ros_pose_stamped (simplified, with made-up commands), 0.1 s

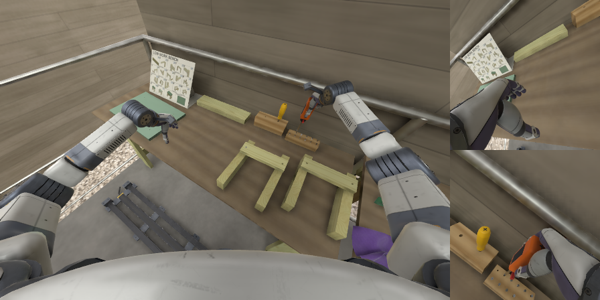R 761 -422 200, 15 10 -98, 91 -39 10, 38, tips 12 16 128, 21 69 129, 2 68 125, -10 42 58, -22 41 53. L 628 255 169, 0 0 -100, -98 19 0, 84, tips 15 2 125, 21 -96 126, 4 -96 125, -12 -97 122, -27 -96 107. Base. Head 0 52. Camera 124 1 685, 62 0 -79, 0 -100 0
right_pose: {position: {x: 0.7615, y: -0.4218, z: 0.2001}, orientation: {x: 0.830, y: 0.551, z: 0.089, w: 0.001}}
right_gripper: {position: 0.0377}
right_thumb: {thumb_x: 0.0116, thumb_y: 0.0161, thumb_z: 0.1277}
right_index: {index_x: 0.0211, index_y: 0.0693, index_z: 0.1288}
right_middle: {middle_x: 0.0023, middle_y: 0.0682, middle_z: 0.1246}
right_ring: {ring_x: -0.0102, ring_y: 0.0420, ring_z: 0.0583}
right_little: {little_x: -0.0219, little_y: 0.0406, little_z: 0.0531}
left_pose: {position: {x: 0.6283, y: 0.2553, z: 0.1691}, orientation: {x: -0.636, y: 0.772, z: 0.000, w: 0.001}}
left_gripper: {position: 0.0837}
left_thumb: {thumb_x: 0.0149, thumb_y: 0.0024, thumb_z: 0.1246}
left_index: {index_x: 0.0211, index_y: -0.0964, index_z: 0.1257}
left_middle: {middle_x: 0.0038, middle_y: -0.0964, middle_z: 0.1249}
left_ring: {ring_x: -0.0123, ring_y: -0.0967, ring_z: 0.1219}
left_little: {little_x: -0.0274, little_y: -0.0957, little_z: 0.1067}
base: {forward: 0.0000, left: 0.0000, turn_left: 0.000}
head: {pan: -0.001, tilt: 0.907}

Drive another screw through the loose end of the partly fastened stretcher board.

right_pose: {position: {x: 0.7616, y: -0.4222, z: 0.1949}, orientation: {x: 0.830, y: 0.551, z: 0.087, w: 0.001}}
right_gripper: {position: 0.0226}
right_thumb: {thumb_x: 0.0124, thumb_y: 0.0372, thumb_z: 0.1258}
right_index: {index_x: 0.0210, index_y: 0.0626, index_z: 0.1278}
right_middle: {middle_x: 0.0037, middle_y: 0.0529, middle_z: 0.1184}
right_ring: {ring_x: -0.0100, ring_y: 0.0423, ring_z: 0.0580}
right_little: {little_x: -0.0217, little_y: 0.0406, little_z: 0.0530}
left_pose: {position: {x: 0.6294, y: 0.2551, z: 0.1683}, orientation: {x: -0.636, y: 0.772, z: 0.000, w: 0.000}}
left_thumb: {thumb_x: 0.0156, thumb_y: 0.0024, thumb_z: 0.1245}
left_index: {index_x: 0.0214, index_y: -0.0960, index_z: 0.1256}
left_ring: {ring_x: -0.0124, ring_y: -0.0964, ring_z: 0.1219}
left_little: {little_x: -0.0276, little_y: -0.0973, little_z: 0.1065}
head: {pan: -0.003, tilt: 0.907}
